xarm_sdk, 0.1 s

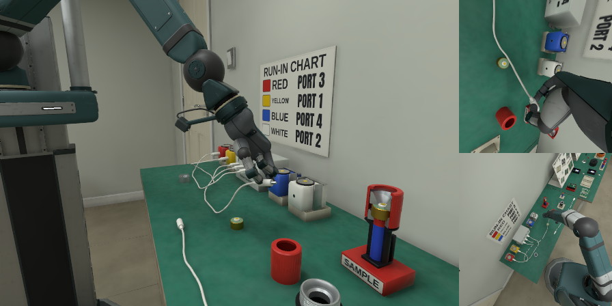R 553 425 910, 71 -15 -69, -23 87 -43, 2, tips 18 34 106, 19 57 108, 7 45 62. Base. Camera 885 155 1060, -84 50 -21, 51 86 -1
arm.set_servo_cartesian([552.6, 424.9, 909.9, -148.0, 35.7, -144.9])
arm.set_gripper_position(15)
arm.move_thumb(18.1, 34.3, 106.3)
arm.move_index(18.6, 57.2, 108.1)
arm.move_middle(6.6, 44.8, 62.4)
base.move(0.0, 0.0, 0.0)

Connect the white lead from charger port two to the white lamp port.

arm.set_servo_cartesian([539.2, 423.2, 920.3, -141.8, 33.7, -133.4])
arm.set_gripper_position(5)
arm.move_thumb(18.2, 38.5, 104.8)
arm.move_index(19.6, 51.4, 105.0)
arm.move_middle(6.6, 45.0, 62.0)
base.move(0.1, 0.0, 0.0)
